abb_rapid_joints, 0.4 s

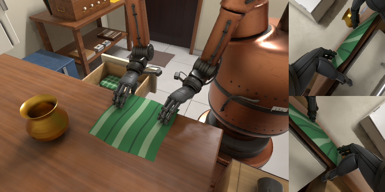R joints 65 55 -2 115 -68 -67 -10, 365 -421 853, 54 5 -84, 84 7 54, 81, tips 12 -10 103, 18 90 104, 4 89 105, -11 90 102. L joints -67 94 -6 95 56 -66 -11, 360 -264 853, 52 -13 -84, -82 22 -54, 81, tips 13 11 103, 18 -89 104, 3 -89 105, -10 -90 103. Torso joints 206. Camera 763 -144 1319, -66 -34 -67, -45 89 -1
T_ROB_R: MoveAbsJ [65.3,55.2,-1.9,114.7,-67.8,-66.8,-10.4], vmax, fine, tool0;
T_ROB_R: g_MoveTo 80.6;
T_ROB_R: Set_thumb [12.4,-10.4,103.0];
T_ROB_R: Set_index [18.1,89.6,104.0];
T_ROB_R: Set_middle [3.5,89.0,105.1];
T_ROB_R: Set_ring [-10.7,89.8,102.3];
T_ROB_L: MoveAbsJ [-67.3,93.7,-5.5,95.1,56.2,-65.6,-10.6], vmax, fine, tool0;
T_ROB_L: g_MoveTo 80.6;
T_ROB_L: Set_thumb [12.8,10.8,103.1];
T_ROB_L: Set_index [17.5,-89.2,104.1];
T_ROB_L: Set_middle [3.2,-89.4,105.4];
T_ROB_L: Set_ring [-10.2,-89.8,102.5];
Set_torso [206.4];

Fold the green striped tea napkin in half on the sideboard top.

T_ROB_R: MoveAbsJ [66.5,53.9,-2.7,116.6,-69.2,-67.9,-10.7], vmax, fine, tool0;
T_ROB_R: g_MoveTo 80.5;
T_ROB_R: Set_thumb [12.6,-10.2,103.3];
T_ROB_R: Set_index [18.0,89.5,104.1];
T_ROB_R: Set_middle [3.5,90.0,105.1];
T_ROB_R: Set_ring [-10.7,90.0,102.2];
T_ROB_L: MoveAbsJ [-68.5,92.7,-4.5,96.9,57.4,-66.7,-10.5], vmax, fine, tool0;
T_ROB_L: Set_thumb [12.8,10.9,103.5];
T_ROB_L: Set_index [17.7,-89.6,103.5];
T_ROB_L: Set_middle [3.3,-88.7,105.8];
T_ROB_L: Set_ring [-10.2,-90.0,102.5];
